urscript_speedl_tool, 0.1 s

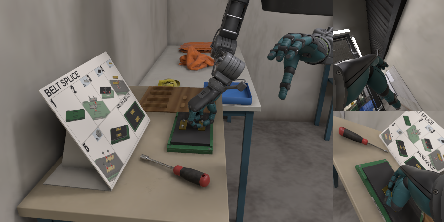R 107 454 915, 1 100 8, -95 4 -30, 1, tips 17 35 106, 19 56 108, 6 45 63, -10 43 56. L 224 179 588, -54 57 -61, 38 82 42, 96, tips 15 12 123, 21 -106 124, 4 -106 125, -13 -107 122. Base. Camera 479, -1 39 92, 100 2 0

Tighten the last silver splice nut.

speedl(in_tool([0.005, 0.000, -0.001, 0.00, 0.00, -1.88]), a=5) # right
rq_move(239) # right
set_thumb([0.000, 0.000, 0.000]) # right
set_index([-0.001, 0.015, 0.000]) # right
set_middle([0.000, -0.005, 0.016]) # right
set_ring([0.000, -0.004, 0.016]) # right
speedl(in_tool([0.000, 0.000, 0.000, 0.00, 0.00, 0.00]), a=5) # left
rq_move(0) # left
set_thumb([0.000, 0.000, 0.000]) # left
set_index([0.000, 0.000, 0.000]) # left
set_middle([0.000, 0.000, 0.000]) # left
set_ring([0.000, 0.000, 0.000]) # left
set_base([0.000, 0.000, 0.00])
